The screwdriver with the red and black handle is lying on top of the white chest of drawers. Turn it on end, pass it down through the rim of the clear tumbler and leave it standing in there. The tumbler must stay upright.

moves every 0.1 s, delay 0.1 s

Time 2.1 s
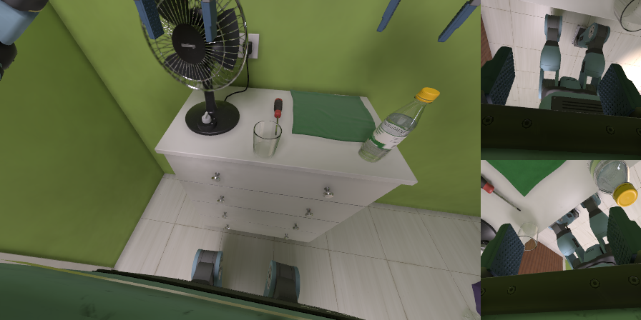C552 R586525352500600500570500429094e646495273 L473523340500600500599500484094e384521331

R500500500500550500500e497491496
R500499500500547500500e497491496
R500500500500541500500e498492497
R498501501500534500488e497493498
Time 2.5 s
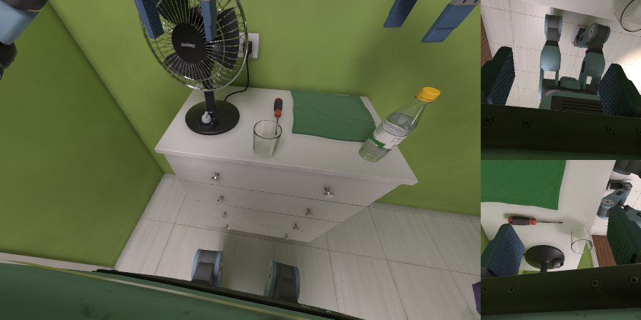C552 R586524352500600500504500400094e645490271 L473523340500600500599500484094e384521331

R490506506500524500500
R481510512501517500477
R474514517501515500500
R471518519501516501489
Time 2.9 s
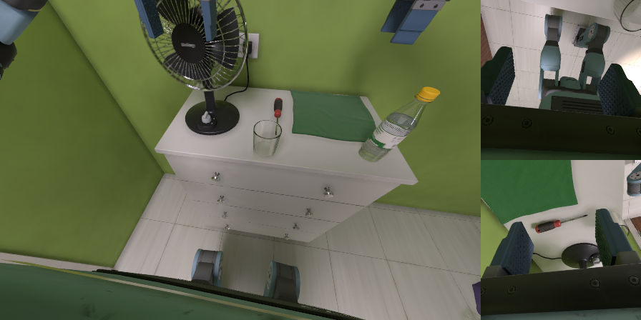C552 R581527355500600501469500405070e641488274 L473523340500600500599500484094e384521332

R471520519501517501500
R472521519501518501488e478498521
R472522518501517500500
R472523517501517500500
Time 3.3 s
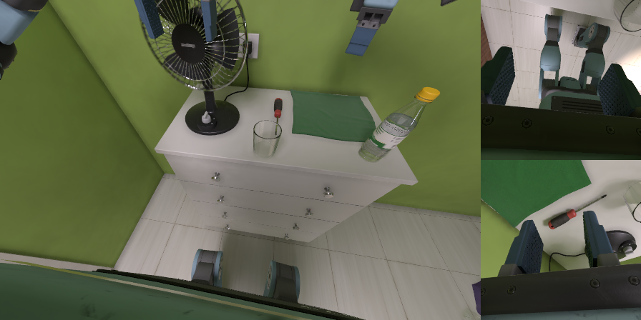C552 R568537364499600501445501416047e632488284 L473523340500600500599500484094e384521331

R473524517501517501500
R474525516501517501500
R475526515501518501500
R475526514501518500500
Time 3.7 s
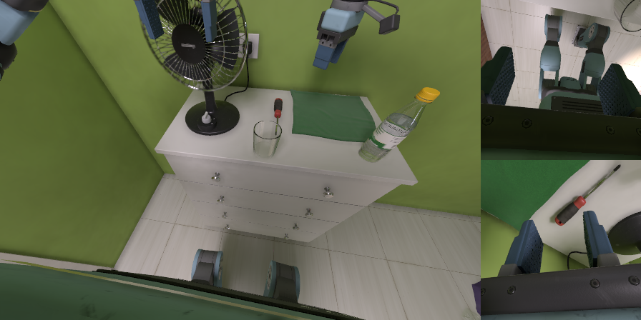C552 R556548371499600503425501434047e622490293 L473523340500600500599500484094e383521331

R476526512501517500500
R477527511502517501500e479505514
R480527510502517501500
R481526508501517500500
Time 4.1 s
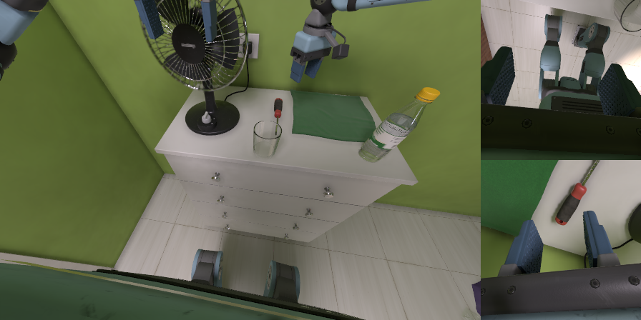C552 R546559376499600505410501456047e612493300 L473523340500600500599500484094e384521331

R482526507501517501500
R485526505501518501500
R487526503501518500500
R488525502501517500500
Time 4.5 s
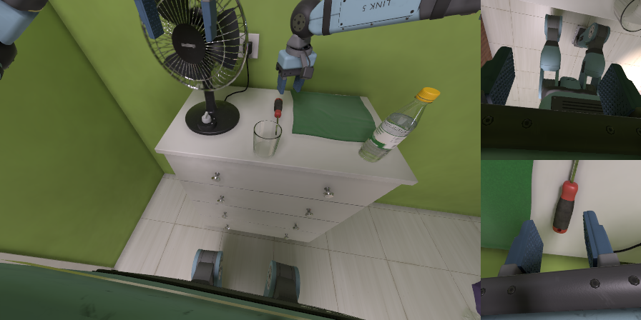C552 R538571379500600506402501482047e605497305 L473523340500600500599500484094e384521331

R491524499501517501500
R493523497501516501500
R496519496501514500500
R497514496501511500500e494499502
